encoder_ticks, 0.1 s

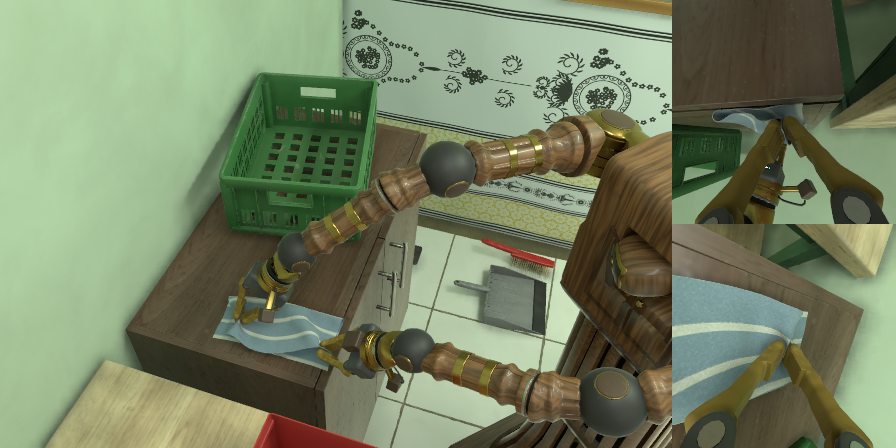R joints 103 5 -14 49 9 -21 -57, 717 -384 27, 51 -21 -83, 58 -63 51, 2. L joints 77 -13 80 44 77 23 24, 607 -230 33, 46 -65 -61, 71 68 -20, 1. Torso joints 395. Camera 860 368 1048, -29 -63 -72, -90 43 -1
3218,2100,1884,2604,2146,1810,1399,2,2925,1899,2962,2549,2924,2314,2321,1,395

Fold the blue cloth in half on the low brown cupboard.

3218,2100,1885,2604,2146,1809,1399,0,2926,1899,2962,2549,2922,2314,2325,0,395
